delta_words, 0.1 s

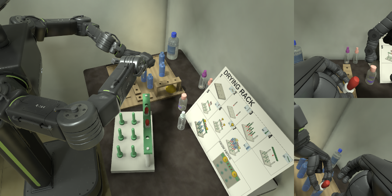R -24 639 745, -2 93 37, 50 -31 81, 26, tips 13 20 105, 20 59 105, 6 59 105, -8 34 56, -18 33 50. L -29 703 797, 40 73 -55, -82 3 -57, 12, tips 13 -24 104, 20 -51 105, 5 -46 105, -9 -34 51, -18 -34 46. Base. Camera 875, -1 75 67, 100 1 0

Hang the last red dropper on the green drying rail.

R left 2 down 11 away 23 tipaway 0 close 1t500500500r500500500l501500500 L left 2 away 1 tipnear 1 ccw 1 tipleft 1 close 12t500495499i500501500m500501499r500500500l500501500 B500500500
